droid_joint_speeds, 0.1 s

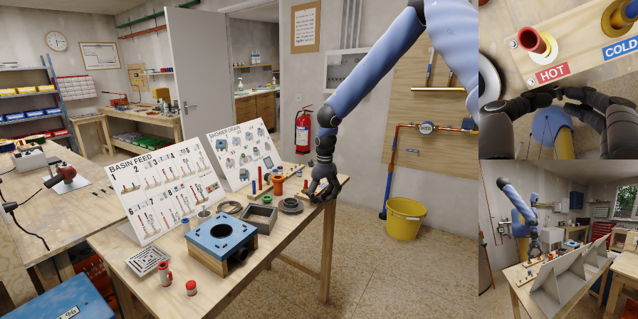R joints 23 131 -74 124 -36 10 -102, 205 -788 6, 0 0 -100, -96 -29 0, 18, tips 0 -21 159, 15 19 160, -15 20 160. Torso joints 637. Base. Camera 639 89 560, -10 -93 -35, -99 14 -7

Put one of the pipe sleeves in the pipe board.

[0.00, -0.03, -0.02, -0.01, 0.01, -0.03, 0.00, 0.88, 0.000, 0.000, 0.000, 0.000, 0.000, 0.000, 0.000, 0.000, 0.000, 0.000, 0.000, 0.000, 0.00]
